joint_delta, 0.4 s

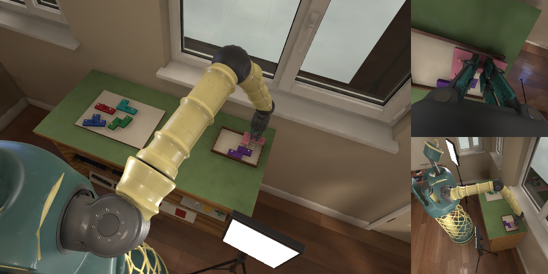R joints 108 23 -19 75 20 -32 -29, 751 -635 77, 1 -2 -100, -25 -97 1, 14. Torso joints 832. Base. Camera -85 -411 1200, 57 3 -82, 13 -99 6

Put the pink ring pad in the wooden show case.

R491500508492501491503486 B500500500
